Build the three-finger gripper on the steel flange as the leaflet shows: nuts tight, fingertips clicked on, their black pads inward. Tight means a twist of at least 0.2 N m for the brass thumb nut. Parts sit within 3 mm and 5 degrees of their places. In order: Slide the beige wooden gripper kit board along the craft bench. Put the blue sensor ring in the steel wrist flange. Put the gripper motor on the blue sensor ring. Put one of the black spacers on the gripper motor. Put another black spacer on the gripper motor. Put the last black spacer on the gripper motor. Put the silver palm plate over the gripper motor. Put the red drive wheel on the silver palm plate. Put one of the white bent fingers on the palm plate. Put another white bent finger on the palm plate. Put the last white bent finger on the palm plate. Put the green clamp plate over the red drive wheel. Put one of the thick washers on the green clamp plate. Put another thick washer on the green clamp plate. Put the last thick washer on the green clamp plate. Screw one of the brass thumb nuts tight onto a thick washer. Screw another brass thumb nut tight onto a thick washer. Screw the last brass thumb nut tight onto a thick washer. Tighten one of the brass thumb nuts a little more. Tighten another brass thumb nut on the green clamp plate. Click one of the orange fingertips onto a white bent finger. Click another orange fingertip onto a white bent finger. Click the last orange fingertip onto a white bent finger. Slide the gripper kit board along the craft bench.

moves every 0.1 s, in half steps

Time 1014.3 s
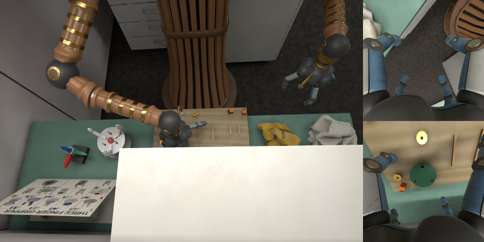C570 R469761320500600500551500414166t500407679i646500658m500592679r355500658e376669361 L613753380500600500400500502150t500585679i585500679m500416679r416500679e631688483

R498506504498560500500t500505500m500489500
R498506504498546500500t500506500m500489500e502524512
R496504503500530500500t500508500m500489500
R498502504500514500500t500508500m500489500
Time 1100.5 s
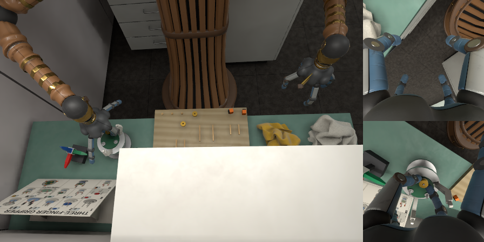C570 R389746330500600500594500467023t500479680i645500658m500522680r355500657e326641407 L613752380500600500400500502150t500585679i585500679m500416679r416500679e631688483

Rt500505496i497500503m500491495r502500502
Rt500509494i493500506m501485492r507500506
Rt500511494i492500506m501484491r507500506
R500498502500530500500t500511494i492500506r508500506
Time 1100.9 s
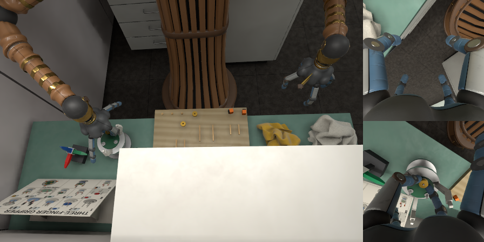C570 R389746330500600499594500465020t500480678i638500664m500520679r360500663e326642407 L613753380500600500400500502150t500585679i585500679m500416679r416500679e631688483

R500496502500572500500i492500506r508500506
R500496502500594500500i492500505m499485492r508500506e502536514
R501498504500598500500i492500505r508500505
R502498502500598500500i492500505r508500505e506540513
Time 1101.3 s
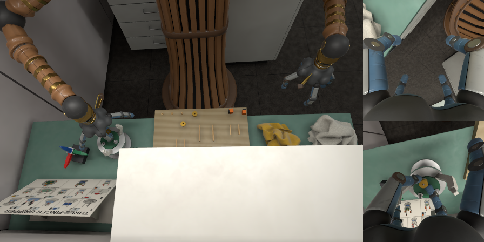C570 R389746330500600500548500412020t500480678i629500670m500520679r370500670e327650410 L613752380500600500400500502150t500585679i585500679m500416679r416500679e631688483

R502498502500598500500i492500505r508500505
R502496502500598500500i491500505r508500505
R502496502500598500500i491500504r508500504e510546515
R502498502500598500500
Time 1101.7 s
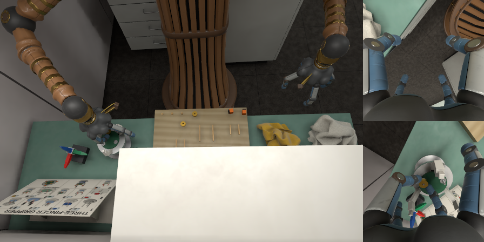C570 R389746330500600500475500403020t500480678i618500676m501520679r380500675e329660414 L613752380500600500400500502150t500585679i585500679m500416679r416500679e631688483

R502498502500598500500e514546516
R502496500498598500500t500510495m498486492r503500501
R502498500498580500500t500505498m499494497r501500500
R502498502500552500500t500499500i501500500m499500500r499500500e511526505
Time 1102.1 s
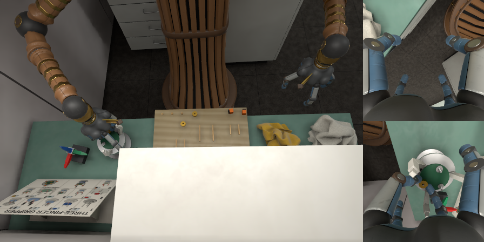C570 R389746330501600500421500439020t500480678i616500676m502520679r383500676e332671418 L613752380500600500400500502150t500585679i585500679m500416679r416500679e631688483

R500498502500498500500t500498500m499501500
R500498502500438500500t500497500m499502500
R500498502500408502500t500497500m499502500e480448481
R500498502500402500500m500503500
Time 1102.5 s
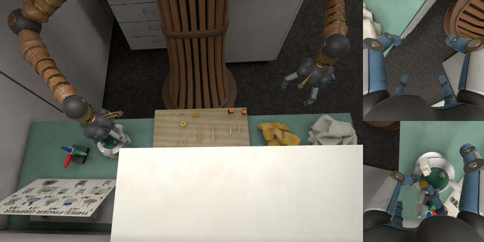C570 R389746330500600500457500410026t500477678i617500676m501523679r381500676e330665416 L613753380500600500400500502150t500585679i585500679m500416679r416500679e631688483

R500498502500400500500e484448480
R500500502500400500500t500499500i514500492m500502500r487500492
R500498502500402500500i519500489r480500488e490452481
R500498502500402500500i520500488r481500487
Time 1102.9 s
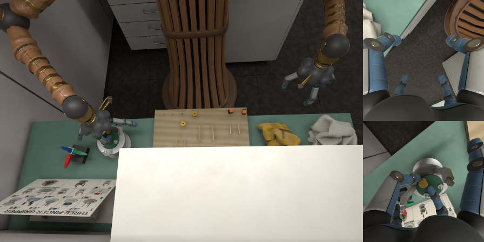C570 R389746330500600500531500405030t500476678i633500668m501525679r365500667e328654412 L613752380500600500400500502150t500585679i585500679m500416679r416500679e631688483

R500498502500402500500i515500489r486500490
R500498502500402500500i509500493r495500496e495456479
R500498502500404500500i505500495m499499500r492500493
R500498502500422500500t500504500m499495500
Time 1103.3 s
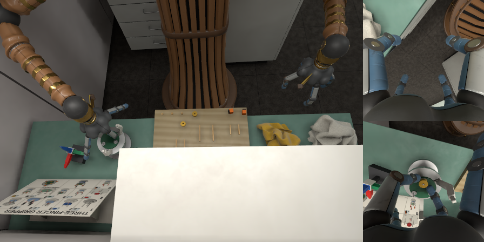C570 R389746330500600500587500451029t500476678i643500661m500524679r356500660e326644407 L613753380500600500400500502150t500585679i585500679m500416679r416500679e631688483

R500498504500448500500m500495500
R500498502500502498500t500504501m500495500e500496498
R500498502500562498500t500504501m500496500
R500498502500594500500t500503498i504500497m500494497r501500501
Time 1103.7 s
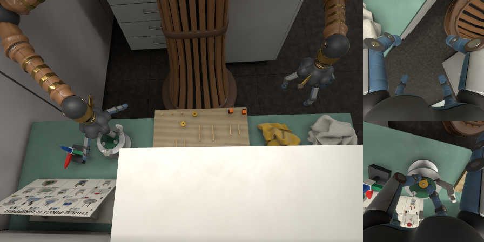C570 R389746330501600500578500437022t500479680i642500662m501521680r354500657e326644408 L613753380500600500400500502150t500585679i585500679m500416679r416500679e631688483

R502500502500600500500t500507495i500500499m499488493r506500505
R502500502500582500500t500510493i495500504m499484490r507500506e507538511
R500498502500544500500i492500506r508500506
Rt500510495i492500506m497485492r508500506
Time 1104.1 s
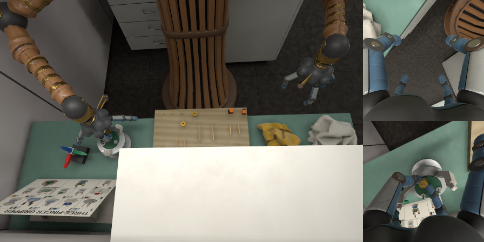C570 R389746330501600500539500408019t500480678i637500665m502519678r362500664e327652411 L613752380500600500400500502150t500585679i585500679m500416679r416500679e631688483

Ri492500506r508500506
Ri492500505r508500505
Ri492500505r508500505
R500498502i492500505r508500505
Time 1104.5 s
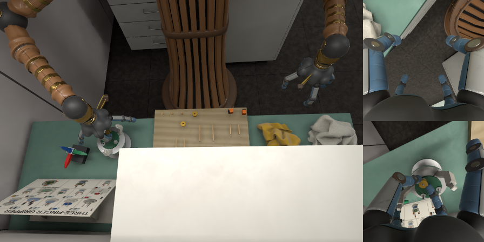C570 R389746330501600500539500408019t500480678i627500672m501519678r372500671e327652411 L613752380500600500400500502150t500585679i585500679m500416679r416500679e631688483

Ri492500504r508500505
R500498502500510500500i494500503m496485492r508500504
R500498502500546500500
R500498502500582500500i496500502r504500502e507534511
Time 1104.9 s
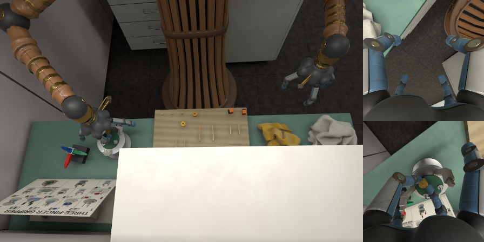C570 R389746330500600500525500403019t500480678i620500675m501519678r381500675e327654412 L613753380500600500400500502150t500585679i585500679m500416679r416500679e631688483

R500498502500598500500i496500502r504500502
R500498502500600500500
R500498502500598500500e516548516
R500498502500598500500
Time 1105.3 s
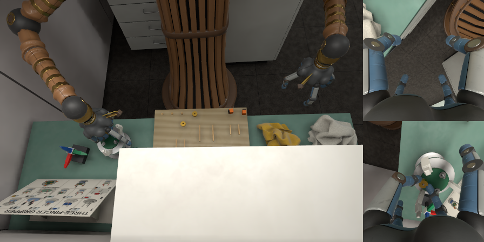C570 R389746330501600500444501417019t500480678i617500677m502519678r384500677e330664416 L613752380500600500400500502150t500585679i585500679m500416679r416500679e631688483

R502498502500584502500t500505497m497493496e515540510
R502498502500560502500t500501500m499500500r499500500
R502498502500510500500t500499500m499501500
R500498502500450500500t500498500m498501500
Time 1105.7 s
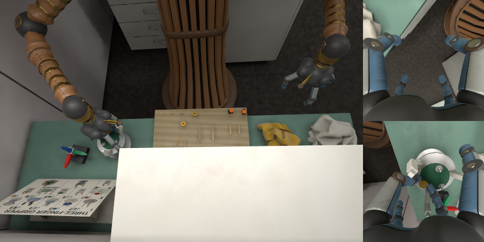C570 R389746330500600500421500439022t500479679i617500677m504521679r383500677e332670418 L613753380500600500400500502150t500585679i585500679m500416679r416500679e631688483

R500498502500412500500t500498499m498501499e482450482
R500498502500402500500t500498499m499502499
R500498502498402500500m500503500e484446480
R500498502500402500500t500499500m500502500
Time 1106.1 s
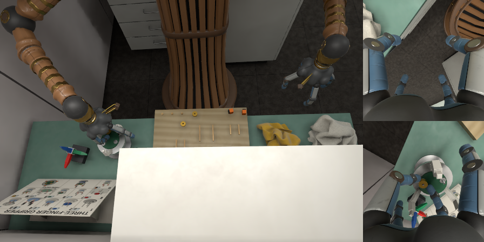C570 R389746330500600500489500401027t500477678i617500677m502523678r383500677e329659414 L613753380500600500400500502150t500585679i585500679m500416679r416500679e631688483

R500498502500400500500i507500496m500502500r494500496
R500498502500402500500t500499501i517500490m499501500r485500492e492454481
R500498502500402500500i517500490r479500487
R500498502500402500500t500499501i516500489m499501501r481500487
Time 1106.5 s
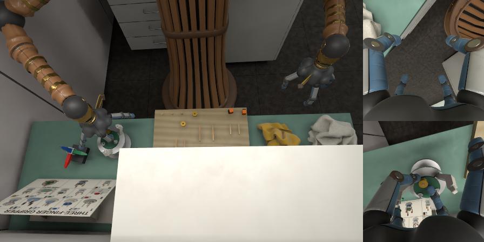C570 R389746330500600500561500421029t500476679i633500668m501524678r365500667e327649410 L613753380500600500400500502150t500585679i585500679m500416679r416500679e631688483

R500500502500402500500i513500490r489500491e496460481
R500498502500416500500t500505500i511500491m499496500r490500492
R500498504500442500500m499495500
R500498502500490500500t500505500m500494500
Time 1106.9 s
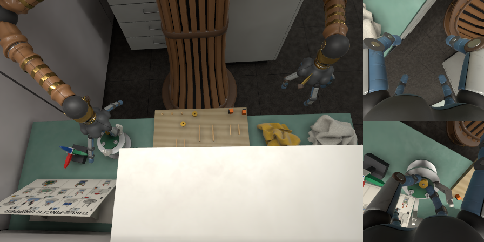C570 R389746330500600500593500463023t500479679i645500658m500522679r355500659e326642407 L613753380500600500400500502150t500585679i585500679m500416679r416500679e631688483

R500498502500552498500t500501499m500499499e501518506
R500498502500590498500t500505497i499500502m500494496r502500501
R500498502500598500500t500509495i495500504m500488493r507500506
R500500502500588500500t500511494i492500506m499485492r508500506e506538513
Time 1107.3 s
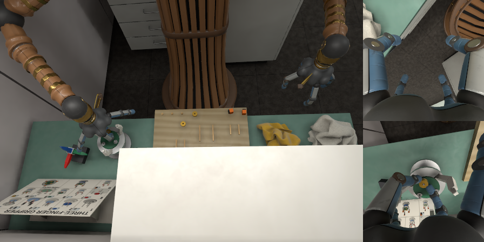C570 R389746330500600500553500415020t500480678i642500661m503520678r359500661e326648410 L613752380500600500400500502150t500585679i585500679m500416679r416500679e631688483

R502498502500552500500i492500506r508500506
R502498502500518500500i492500506m495486492r508500506
Ri492500505r508500505
Ri492500505m495486493r508500505
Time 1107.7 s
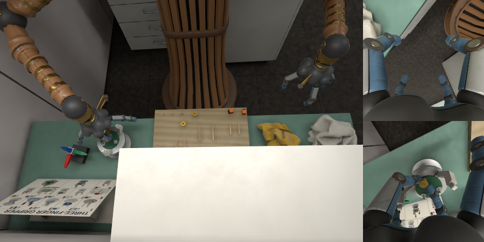C570 R389746330501600500539500408020t500480678i632500668m503520678r369500669e327651411 L613753380500600500400500502150t500585679i585500679m500416679r416500679e631688483

R502498502500508500500i492500505r508500505
R502498502500546500500i493500504m495486493r508500505
R502498502500582500500i493500504r509500505e506538515
R502498502500598500500i493500504r509500504
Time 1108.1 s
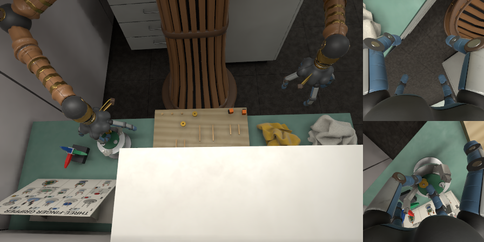C570 R389746330501600500498500400020t500480678i623500673m503520678r379500675e328655413 L613752380500600500400500502150t500585679i585500679m500416679r416500679e631688483

R502498500500600500500e512548514
R500498500500600500500i494500503m493486492r504500502
R496498501500600502500
R496500503500584502500t500505498i499500501m496493497r500500501e516542514
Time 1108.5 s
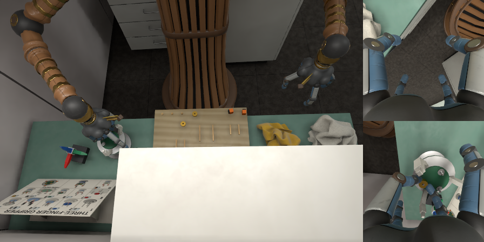C570 R389746330500600500430500429019t500481678i617500676m503519678r384500677e331667417 L613752380500600500400500502150t500585679i585500679m500416679r416500679e631688483

R500500502500558500500t500501500i503500499m501500500r499500499
R500500502500510500500t500500499m499501500
R500500502500450502500t500499499m498502500e490472487
R500498502500412502500t500498499m498502500
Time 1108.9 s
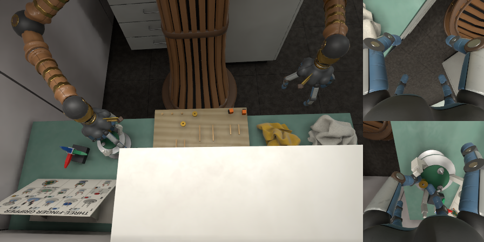C570 R389746330500600500437500422023t500479678i620500675m503521678r383500676e331668417 L613753380500600500400500502150t500585679i585500679m500416679r416500679e631688483

R500498502500402500500t500498500m499503500e482446480
R498498502500402498500m500502500
R500498502500402500500t500499500i510500494m499502500r489500495e486450482
R500498502498402500500t500499500i514500491r484500492
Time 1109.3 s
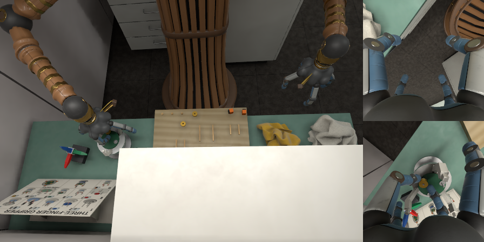C570 R389746330500600500499500400027t500477678i622500674m503524678r380500675e328656413 L613753380500600500400500502150t500585679i585500679m500416679r416500679e631688483

R500498502500402500500i514500491r484500491e490450481
R500498502500402500500t500498501i512500492m499501501r486500491
R500498502500402500500i509500494m498501501r489500491
R500500502500402500500i508500494r492500493
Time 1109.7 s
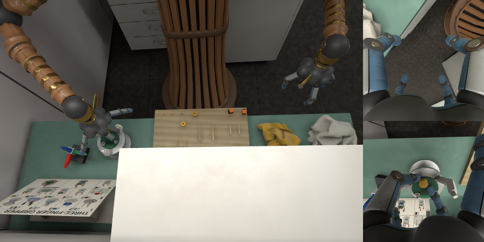C570 R389746330500600499575500434030t500475679i640500662m501525679r360500663e326647409 L613753380500600500400500502150t500585679i585500679m500416679r416500679e631688483

R500498502500416500500t500505500i507500494m499495500r495500495e498462482
R500498504500442500500t500505500i505500496
R500496502500490500500t500505500m500494500
R502498502500550500500t500501500m500498499
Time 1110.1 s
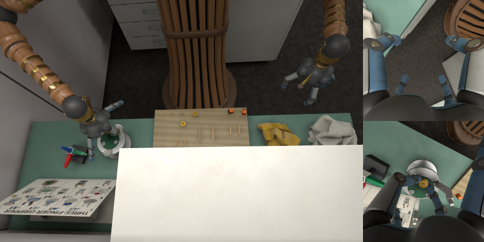C570 R389746330500600500589500455022t500479679i646500657m500521680r360500663e326641407 L613753380500600500400500502150t500585679i585500679m500416679r416500679e631688483

R500500502500588500500t500505497i497500503m500493496r496500496e502534512
R500500502500600498500t500509494i493500506m500487492r501500500
R500498502500590500500t500511494i492500507m499485492r504500503
R502498502500552500500i492500506m495486492r505500504
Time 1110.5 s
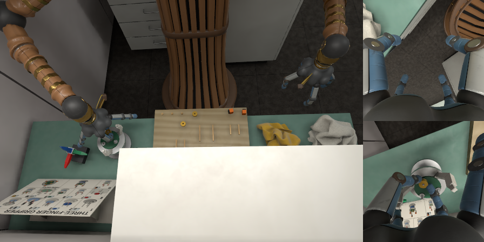C570 R389746330500600500542500409019t500481678i639500663m504519678r366500668e327650410 L613752380500600500400500502150t500585679i585500679m500416679r416500679e631688483

R500498500500516500500i492500506m493485492r504500503
Ri492500506
Ri492500505r502500501
R498498502498510500500t501513493m493482490
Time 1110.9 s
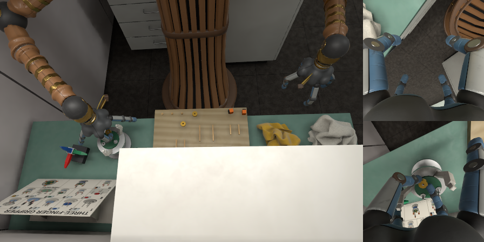C570 R389746330501600500539500408019t500480678i631500670m504519678r370500670e327651411 L613753380500600500400500502150t500585679i585500679m500416679r416500679e631688483

R498498502498546500500t501520488i497500502m493472482r501500501e503516506
R498498502500582500500t501521487i495500503m492470480r504500502
R498498500500596500500t501521487m491470480
R498498500500600500500t501521487i497500502m488471480e512546514
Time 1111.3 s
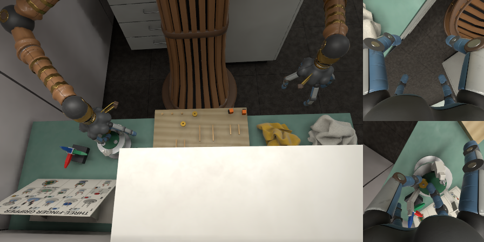C570 R389746330501600500479500402017t500481678i624500674m506518677r374500672e328658414 L613752380500600500400500502150t500585679i585500679m500416679r416500679e631688483

R500498500500600500500t501521487i497500501m487471481r505500503
R500498500500600500500t501521487i498500501r506500503
R500498502500584500500t501511494i499500500m496485492r502500501e515540512
R500498502500558502500t500501500i502500499m501500500r497500498
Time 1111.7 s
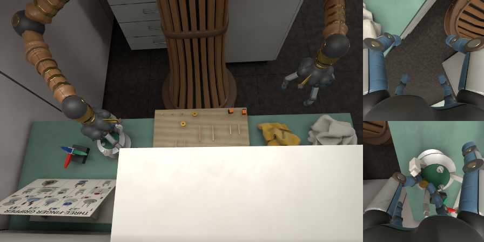C570 R389746330501600500422501437018t500481678i622500675m508518677r378500675e331668417 L613752380500600500400500502150t500585679i585500679m500416679r416500679e631688483

R500498500500512502500t500499500m500501500
R500498500498454500500t500499499m498502500
R500500502498416500500t500499499m498502500e484454486
R500500502500404500500t500499499m499503500
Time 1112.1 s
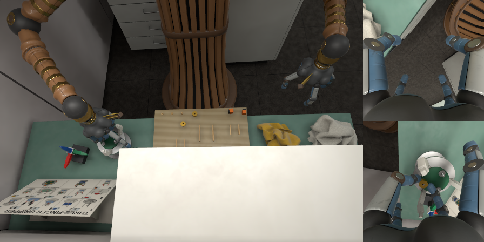C570 R389746330500600500452500412023t500478678i624500674m506521678r375500673e330665416 L613752380500600500400500502150t500585679i585500679m500416679r416500679e631688483

R500498502500404500500t500498500
R500498502500406500500e488454480
R500498502500406500500
R502496502500406500500i504500498m499501500r496500498
